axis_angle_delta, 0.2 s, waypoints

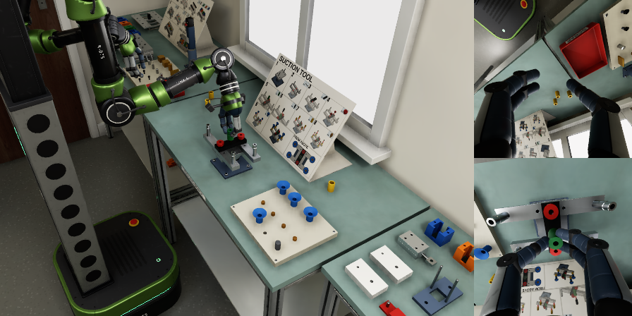R 411 -338 151, 0 6 -100, 9 99 6, 9, tips 0 -12 143, 12 13 145, -12 14 146. L 319 164 188, 26 -6 -96, 68 72 14, 42, tips 0 30 145, 12 -29 146, -12 -29 146. Base. Camera -211 -1302 970, 43 64 -63, 83 -56 -1

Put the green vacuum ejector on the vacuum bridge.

right position: -0.1 0.0 -0.7; rotation: 0.76 -0.59 -0.29 0.9; gripper: 0.0; thumb: 0.0 2.3 -1.2; index: 0.0 -2.0 -0.9; middle: 0.0 -2.6 -1.3
left position: -0.1 0.0 0.0; gripper: 4.2; thumb: 0.0 0.0 0.0; index: 0.0 0.1 0.0; middle: 0.0 0.1 0.0
base: 0.0 0.0 0.0
